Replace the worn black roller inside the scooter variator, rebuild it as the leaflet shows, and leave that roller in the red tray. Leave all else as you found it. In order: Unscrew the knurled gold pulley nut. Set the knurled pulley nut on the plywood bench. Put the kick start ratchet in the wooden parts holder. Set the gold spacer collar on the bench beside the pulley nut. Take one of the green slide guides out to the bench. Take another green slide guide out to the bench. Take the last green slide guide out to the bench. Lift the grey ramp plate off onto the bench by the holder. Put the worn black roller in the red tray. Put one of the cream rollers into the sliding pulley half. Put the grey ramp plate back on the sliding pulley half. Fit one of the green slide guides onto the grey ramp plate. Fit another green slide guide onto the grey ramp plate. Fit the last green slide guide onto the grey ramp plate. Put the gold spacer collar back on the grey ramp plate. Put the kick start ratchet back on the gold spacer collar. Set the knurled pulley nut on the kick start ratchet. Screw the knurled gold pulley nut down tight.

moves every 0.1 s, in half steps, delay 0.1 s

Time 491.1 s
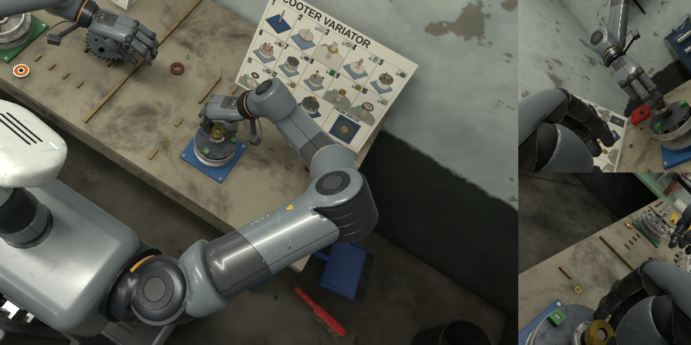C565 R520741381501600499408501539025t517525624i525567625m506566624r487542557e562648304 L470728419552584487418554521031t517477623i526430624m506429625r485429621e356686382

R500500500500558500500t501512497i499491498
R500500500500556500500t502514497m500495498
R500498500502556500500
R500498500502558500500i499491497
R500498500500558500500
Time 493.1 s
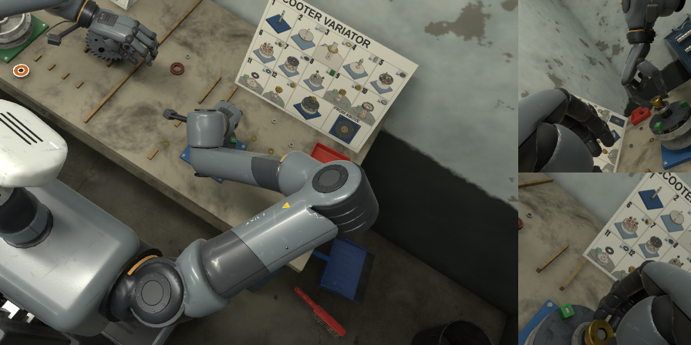C565 R520741381500600500554500584024t517525624i525567625m506566624r486543556e559642304 L470728419552584487418554521031t517477623i526430624m506429625r485429621e356686382

R500498500500556500500t502512498i499491498m500496499e474500544
R500498498500558500500t502510498i499493498m500497499e472500544
R500498498500558498500e470504544
R500498500500554498500e471506540
R500498500500552500500i499492498e475508534
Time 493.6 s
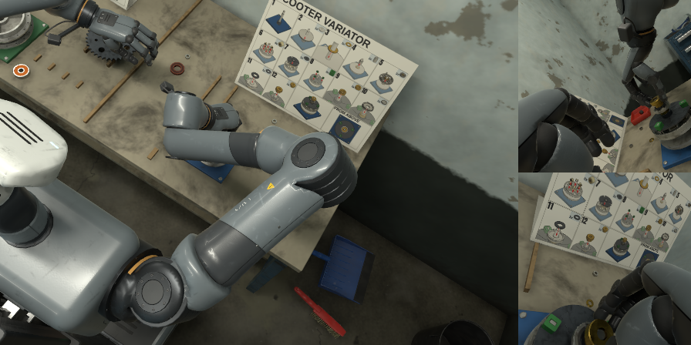C565 R519741381500600500589500545025t517525624i525567625m506566624r486543556e552643315 L470728419552584487418554521031t517477623i526430624m506429625r485429621e356686382

R500498500500544500500t501511497m500496499e480508526
R500498500500532500500t501510498m500497499
R500498500500518498500
R500498498500508498500t502510498
R500498498500502500500
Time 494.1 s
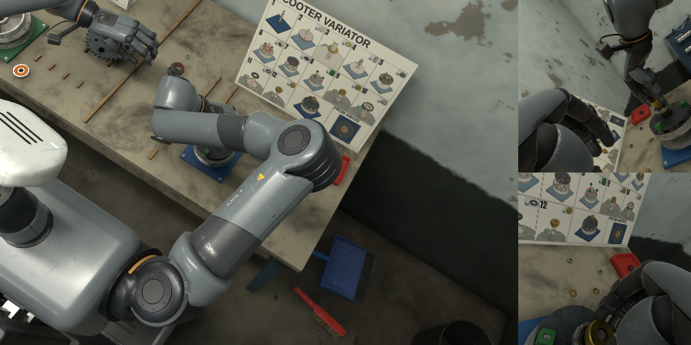C565 R519741381501600500599499515025t517525624i525566625m506566624r486543556e547645322 L470728419552584487418554521031t517477623i526430624m506429625r485429621e356686382

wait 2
Rt501505499i500496499m500498499
Rt499500500i500499500m500500501
Rt500499500i500501500m500501500
Rt500498500i500502500m500502500
Rt500498500i500502500m500503500
Rt500497500i500503500m500503500
Rt500493500i501509500m500508500r500499504
Rt500494500m500508500r500499505
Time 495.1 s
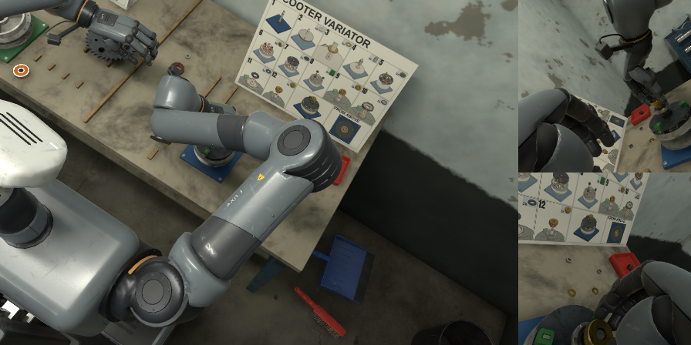C565 R519741381501600500599499515031t517522624i526569625m506569625r486543556e547645322 L470728419552584487418554521031t517477623i526430624m506429625r485429621e356686382

Rt500496500m500506500r500500506
Ri500501500r500499506
hold
Rr500498504
R500500500500494500500t500501500r500499502
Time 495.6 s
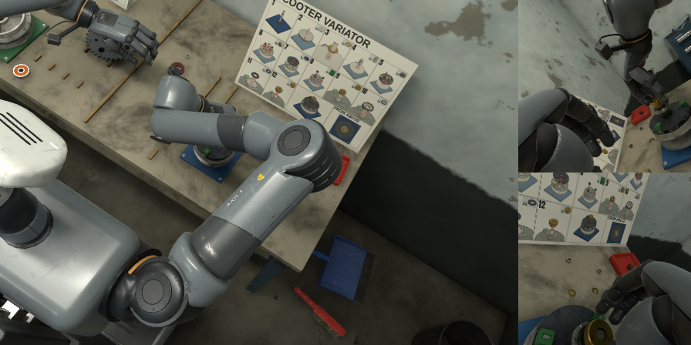C565 R519741381501600500599499515044t517516624i526577625m506577625r487541564e547645322 L470728419552584487418554521031t517477623i526430624m506429625r485429621e356686382

R500502500500482500500
R500502500500472500500
R498502498500468500500
R500500498500456500500e518490473
R500500500500438500500e527488460
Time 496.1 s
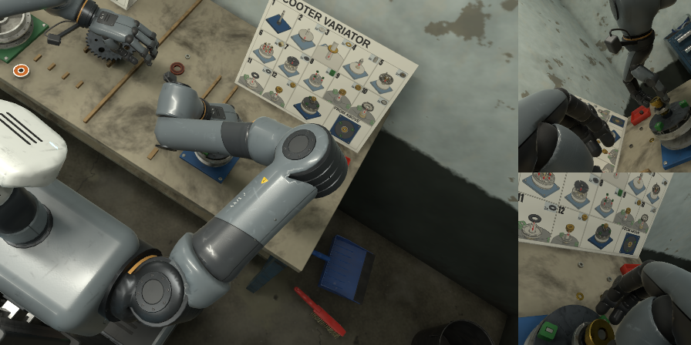C565 R519741381501600500595499533043t517517624i526577625m506577625r487540566e550644319 L470728419552584487418554521031t517477623i526430624m506429625r485429621e356686382

R500500500500424502500e537490445
R500500498500416502500e541496435
R502500498500412502500e542500429
R502500498500410502500e538504431
R500500498500408502500e538514433
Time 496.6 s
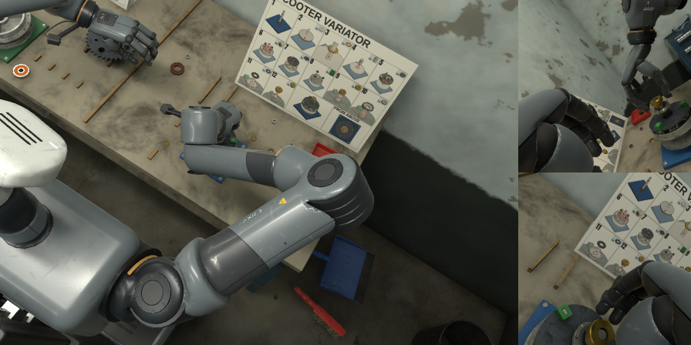C565 R520741381501600500551500586043t517517624i526577625m506577625r487540566e559642305 L470728419552584487418554521031t517477623i526430624m506429625r485429621e356686382

R500500500500410500500e526512446
R502502500500410502500e500484472
R502500502500410502500e473454506
R500498502500418502500
R500496504500436502500
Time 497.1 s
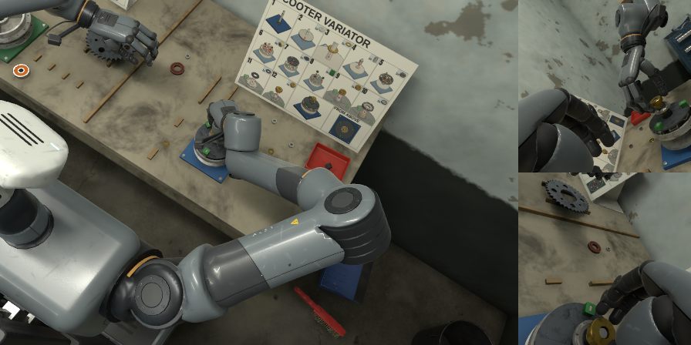C565 R520741381501600500469501595043t517517624i526577625m506577625r487540566e561639296 L470728419552584487418554521031t517477623i526430624m506429625r485429621e356686382

R502496504500450502500e474482530
R504498500500454500500e490502523
R504504496498440500500e496514528
R500502498498422502500e501532534
R500500500498412502500e509550537
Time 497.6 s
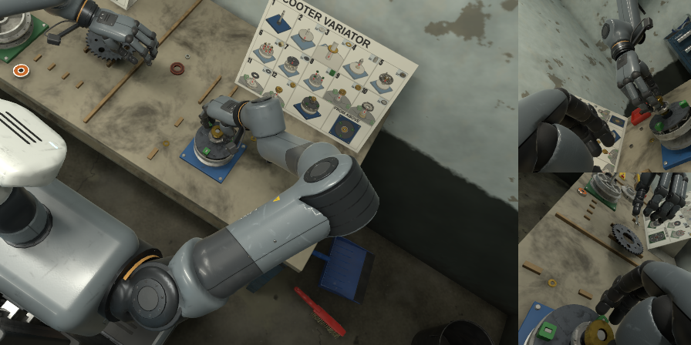C565 R520741381501600501423500564043t517517624i526577625m506577625r487540566e555635304 L470728419552584487418554521031t517477623i526430624m506429625r485429621e356686382

R500500502498410500500e511562539
R502500502498412500500e509570543
R502502500498412500500e498568546
R500500500498410500500e480550555
R498500502498410500500e463532561
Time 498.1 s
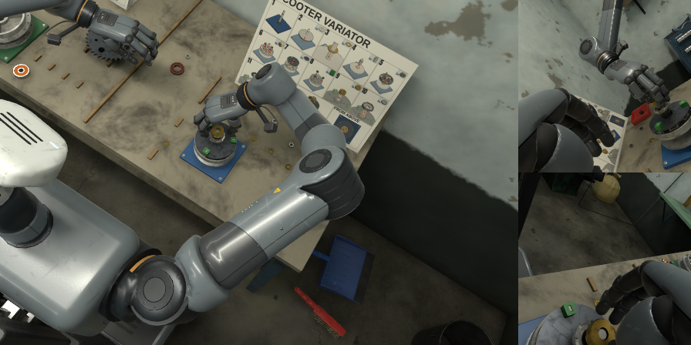C565 R520741381501600500401501486043t517517624i526577625m506577625r487540566e556650314 L470728419552584487418554521031t517477623i526430624m506429625r485429621e356686382

R496498504498414500500e455518559
R496500504500420500500e454512550
R498500502500434500500
R498500500498452500500
R498500500500472500500
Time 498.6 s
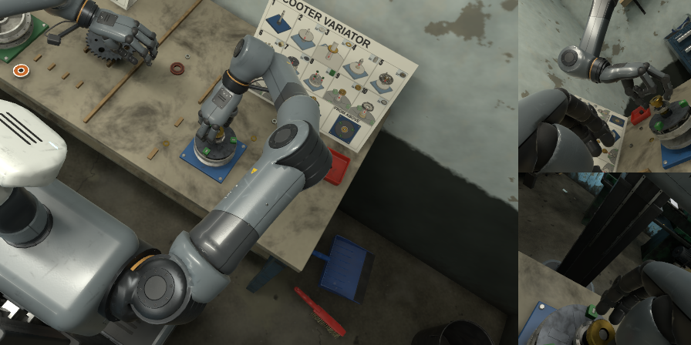C565 R520741381501600500438500422043t517517624i526577625m506577625r487540566e546655327 L470728419552584487418554521031t517477623i526430624m506429625r485429621e356686382

R498500500500490500500
hold
hold
Rt500502500i500497500m500499500
Rt500506500i499493500m500495500
hold
